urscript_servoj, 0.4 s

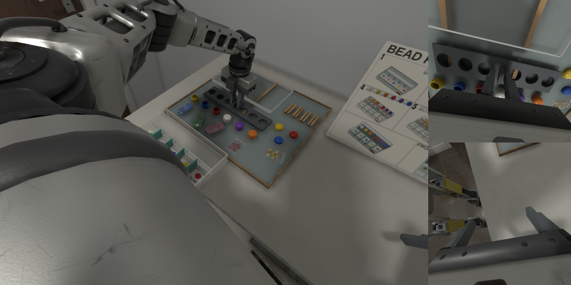R joints 93 55 -116 120 -81 43 -39, 350 -111 943, -4 50 -86, 100 8 0, 110. L joints 78 50 -109 55 -79 62 11, 511 439 844, 1 0 -100, 12 -99 0, 20. Torso joints 477. Base. Head 50 53. Camera 88 57 1342, 39 46 -80, 77 -64 0
servoj([1.6182, 0.9533, -2.0208, 2.0971, -1.4183, 0.7572, -0.6797]) # right
rq_move(0) # right
servoj([1.3640, 0.8640, -1.9058, 0.9529, -1.3858, 1.0880, 0.1895]) # left
rq_move(209) # left
set_torso([0.477])
set_base([0.000, 0.000, 0.0000])
set_head([0.8731, 0.9207])

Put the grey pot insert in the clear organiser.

servoj([1.3491, 0.8561, -1.9037, 0.9390, -1.3836, 1.0754, 0.1846]) # left
